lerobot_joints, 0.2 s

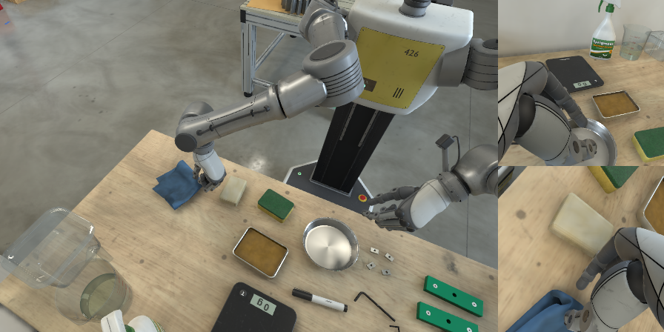R joints 111 0 139 93 -88 -67 -158, 587 -381 46, 16 -47 -87, 14 88 -45, 16, tips 15 28 134, 17 73 135, 7 47 80, -11 44 71. L joints 95 73 -94 119 -106 24 -93, 547 73 190, -9 -64 -76, -99 14 0, 8, tips 16 -33 134, 17 -68 136, 7 -47 80, -11 -43 71. Torso joints 736. Camera 948 -49 759, -54 -26 -80, -44 90 1
{"right_j1.pos": 111.3, "right_j2.pos": -0.1, "right_j3.pos": 139.5, "right_j4.pos": 93.1, "right_j5.pos": -87.5, "right_j6.pos": -67.1, "right_j7.pos": -158.4, "right_grip.pos": 16, "right_thumb_x.pos": 14.8, "right_thumb_y.pos": 27.8, "right_thumb_z.pos": 134.4, "right_index_x.pos": 16.6, "right_index_y.pos": 73.3, "right_index_z.pos": 135.2, "right_middle_x.pos": 6.5, "right_middle_y.pos": 46.9, "right_middle_z.pos": 80.5, "right_ring_x.pos": -10.8, "right_ring_y.pos": 43.6, "right_ring_z.pos": 71.4, "left_j1.pos": 95.2, "left_j2.pos": 73.4, "left_j3.pos": -94.3, "left_j4.pos": 119.1, "left_j5.pos": -106.2, "left_j6.pos": 23.9, "left_j7.pos": -92.8, "left_grip.pos": 8, "left_thumb_x.pos": 15.7, "left_thumb_y.pos": -33.1, "left_thumb_z.pos": 134.1, "left_index_x.pos": 16.9, "left_index_y.pos": -68.0, "left_index_z.pos": 135.7, "left_middle_x.pos": 7.2, "left_middle_y.pos": -47.0, "left_middle_z.pos": 79.9, "left_ring_x.pos": -10.7, "left_ring_y.pos": -43.2, "left_ring_z.pos": 71.0, "t1.pos": 736.2}

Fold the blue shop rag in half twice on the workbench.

{"right_j1.pos": 109.3, "right_j2.pos": 0.2, "right_j3.pos": 139.2, "right_j4.pos": 91.9, "right_j5.pos": -86.2, "right_j6.pos": -66.8, "right_j7.pos": -158.9, "right_grip.pos": 16, "right_thumb_x.pos": 14.9, "right_thumb_y.pos": 28.0, "right_thumb_z.pos": 134.4, "right_index_x.pos": 16.2, "right_index_y.pos": 72.9, "right_index_z.pos": 135.6, "right_middle_x.pos": 6.9, "right_middle_y.pos": 46.8, "right_middle_z.pos": 80.3, "right_ring_x.pos": -10.8, "right_ring_y.pos": 43.6, "right_ring_z.pos": 71.3, "left_j1.pos": 95.0, "left_j2.pos": 73.4, "left_j3.pos": -94.2, "left_j4.pos": 119.2, "left_j5.pos": -106.7, "left_j6.pos": 23.9, "left_j7.pos": -92.5, "left_grip.pos": 8, "left_thumb_x.pos": 15.2, "left_thumb_y.pos": -33.2, "left_thumb_z.pos": 134.0, "left_index_x.pos": 16.4, "left_index_y.pos": -67.8, "left_index_z.pos": 135.2, "left_middle_x.pos": 7.1, "left_middle_y.pos": -47.1, "left_middle_z.pos": 79.7, "left_ring_x.pos": -10.7, "left_ring_y.pos": -43.7, "left_ring_z.pos": 70.6, "t1.pos": 738.3}
